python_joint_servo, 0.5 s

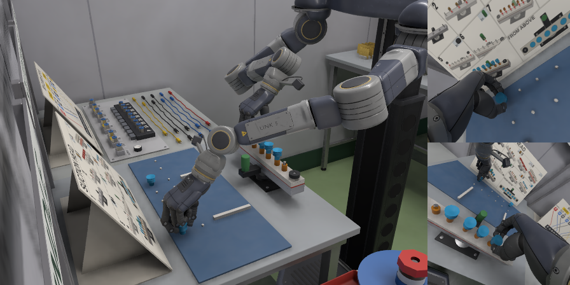R joints 33 51 -89 126 18 -106 74, 382 -64 117, 1 0 -100, 100 0 1, 16, tips 16 30 124, 24 61 125, 6 61 124, -10 43 57, -21 41 51. L joints 16 80 -107 47 66 -41 49, 702 123 28, 0 -1 -100, -100 1 0, 23, tips 15 -28 124, 24 -65 125, 6 -65 125, -10 -41 66, -22 -39 60. Torso joints 621. Base. Camera 946 848 625, -38 -81 -45, -90 44 -3
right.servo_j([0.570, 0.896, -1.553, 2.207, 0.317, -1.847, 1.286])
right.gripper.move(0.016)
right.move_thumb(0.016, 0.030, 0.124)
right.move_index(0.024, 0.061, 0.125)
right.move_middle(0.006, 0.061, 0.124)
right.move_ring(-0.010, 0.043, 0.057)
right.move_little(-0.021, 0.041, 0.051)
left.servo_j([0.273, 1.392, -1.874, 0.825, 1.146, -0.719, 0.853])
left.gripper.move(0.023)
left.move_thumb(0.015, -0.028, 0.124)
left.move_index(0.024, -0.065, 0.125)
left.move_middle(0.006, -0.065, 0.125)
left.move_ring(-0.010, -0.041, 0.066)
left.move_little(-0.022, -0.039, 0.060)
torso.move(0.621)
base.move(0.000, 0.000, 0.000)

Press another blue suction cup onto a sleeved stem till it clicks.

right.servo_j([0.562, 0.897, -1.543, 2.200, 0.329, -1.854, 1.280])
right.gripper.move(0.001)
right.move_thumb(0.019, 0.061, 0.111)
right.move_index(0.021, 0.045, 0.118)
right.move_middle(0.006, 0.048, 0.118)
right.move_ring(-0.010, 0.043, 0.056)
right.move_little(-0.021, 0.041, 0.052)
left.servo_j([0.271, 1.392, -1.872, 0.821, 1.150, -0.721, 0.848])
left.gripper.move(0.001)
left.move_thumb(0.017, -0.049, 0.117)
left.move_index(0.022, -0.055, 0.122)
left.move_middle(0.006, -0.056, 0.121)
left.move_ring(-0.010, -0.041, 0.062)
left.move_little(-0.020, -0.039, 0.056)
torso.move(0.620)
